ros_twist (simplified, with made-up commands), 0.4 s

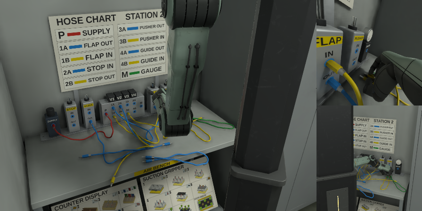R 264 -609 17, 16 -36 -92, -57 -79 21, 5, tips 22 39 128, 24 74 131, 8 52 89, -13 49 79. Base. Camera -57 642 733, 28 -84 -46, -95 -32 0

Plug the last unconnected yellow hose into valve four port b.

twist: {linear: {x: 0.010, y: 0.003, z: -0.031}, angular: {x: 0.07, y: -0.06, z: -0.02}}
gripper: {position: 0.005}
thumb: {thumb_x: 0.000, thumb_y: 0.000, thumb_z: 0.000}
index: {index_x: 0.000, index_y: 0.000, index_z: 0.000}
middle: {middle_x: 0.000, middle_y: 0.000, middle_z: 0.000}
ring: {ring_x: 0.000, ring_y: 0.000, ring_z: 0.000}
cmd_vel: {linear: {x: 0.000, y: 0.000}, angular: {z: 0.000}}
